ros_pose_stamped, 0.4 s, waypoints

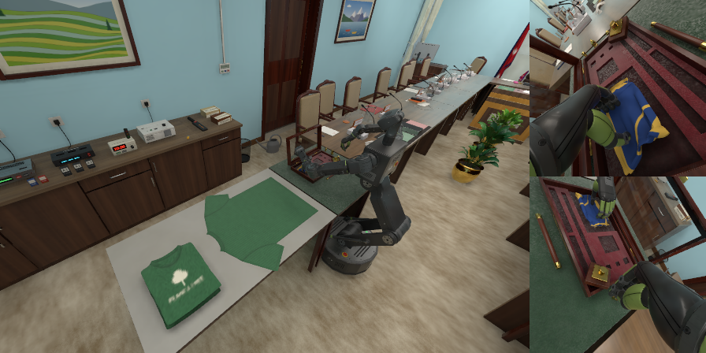R 392 -239 143, -12 -8 -99, 81 57 -14, 0, tips 15 55 119, 24 46 124, 4 48 124, -13 51 121, -28 53 109. L 536 106 28, 0 3 -100, -1 100 3, 56, tips 15 -11 124, 21 -83 125, 4 -82 125, -12 -83 122, -28 -85 109. Base. Camera -379 1450 1147, 57 -54 -62, -66 -75 4
right_pose: {position: {x: 0.3918, y: -0.2388, z: 0.1427}, orientation: {x: -0.460, y: -0.885, z: 0.063, w: 0.033}}
right_gripper: {position: 0.0000}
right_thumb: {thumb_x: 0.0152, thumb_y: 0.0550, thumb_z: 0.1187}
right_index: {index_x: 0.0238, index_y: 0.0457, index_z: 0.1237}
right_middle: {middle_x: 0.0042, middle_y: 0.0479, middle_z: 0.1240}
right_ring: {ring_x: -0.0127, ring_y: 0.0510, ring_z: 0.1215}
right_little: {little_x: -0.0279, little_y: 0.0530, little_z: 0.1094}
left_pose: {position: {x: 0.5357, y: 0.1060, z: 0.0278}, orientation: {x: 0.004, y: -1.000, z: -0.013, w: 0.000}}
left_gripper: {position: 0.0560}
left_thumb: {thumb_x: 0.0154, thumb_y: -0.0113, thumb_z: 0.1241}
left_index: {index_x: 0.0208, index_y: -0.0825, index_z: 0.1251}
left_middle: {middle_x: 0.0039, middle_y: -0.0821, middle_z: 0.1253}
left_ring: {ring_x: -0.0122, ring_y: -0.0828, ring_z: 0.1219}
left_little: {little_x: -0.0279, little_y: -0.0851, little_z: 0.1093}
base: {forward: 0.0000, left: 0.0000, turn_left: 0.000}

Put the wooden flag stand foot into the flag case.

right_pose: {position: {x: 0.3919, y: -0.2386, z: 0.1427}, orientation: {x: -0.460, y: -0.885, z: 0.063, w: 0.033}}
right_gripper: {position: 0.0607}
right_thumb: {thumb_x: 0.0132, thumb_y: 0.0066, thumb_z: 0.1267}
right_index: {index_x: 0.0251, index_y: 0.0948, index_z: 0.1276}
right_middle: {middle_x: 0.0029, middle_y: 0.0925, middle_z: 0.1282}
right_ring: {ring_x: -0.0089, ring_y: 0.0347, ring_z: 0.0838}
right_little: {little_x: -0.0190, little_y: 0.0369, little_z: 0.0845}
left_pose: {position: {x: 0.5356, y: 0.1061, z: 0.0281}, orientation: {x: 0.004, y: -1.000, z: -0.013, w: 0.000}}
left_gripper: {position: 0.0557}
left_thumb: {thumb_x: 0.0155, thumb_y: -0.0114, thumb_z: 0.1241}
left_index: {index_x: 0.0208, index_y: -0.0827, index_z: 0.1251}
left_middle: {middle_x: 0.0039, middle_y: -0.0826, middle_z: 0.1253}
left_ring: {ring_x: -0.0122, ring_y: -0.0830, ring_z: 0.1219}
left_little: {little_x: -0.0277, little_y: -0.0854, little_z: 0.1089}
